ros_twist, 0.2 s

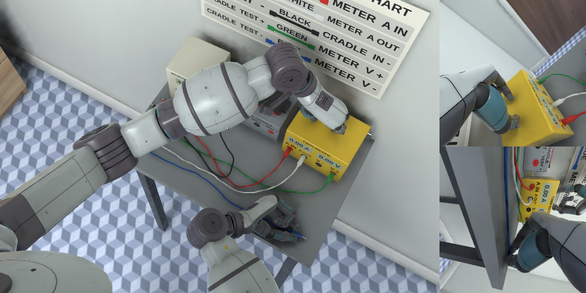R 549 -221 16, 6 -87 -50, 100 3 7, 0, tips 20 44 153, 24 70 156, 9 55 84. L 800 -169 145, 27 -1 -96, 1 100 -1, 20, tips 20 -31 152, 22 -88 154, 9 -54 91. Base. Camera 156 -221 1290, 36 20 -91, 49 -87 0

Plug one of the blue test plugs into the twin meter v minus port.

right_twist: {linear: {x: -0.004, y: 0.002, z: 0.020}, angular: {x: 0.00, y: 0.03, z: 0.00}}
right_gripper: {position: 0.000}
right_thumb: {thumb_x: -0.002, thumb_y: -0.008, thumb_z: -0.001}
right_index: {index_x: -0.003, index_y: 0.017, index_z: 0.006}
right_middle: {middle_x: 0.000, middle_y: 0.000, middle_z: -0.014}
left_twist: {linear: {x: 0.000, y: 0.000, z: 0.000}, angular: {x: 0.00, y: 0.00, z: 0.00}}
left_gripper: {position: 0.024}
left_thumb: {thumb_x: 0.000, thumb_y: 0.000, thumb_z: 0.000}
left_index: {index_x: 0.000, index_y: 0.000, index_z: 0.000}
left_middle: {middle_x: 0.000, middle_y: 0.000, middle_z: 0.000}
cmd_vel: {linear: {x: 0.000, y: 0.000}, angular: {z: 0.00}}
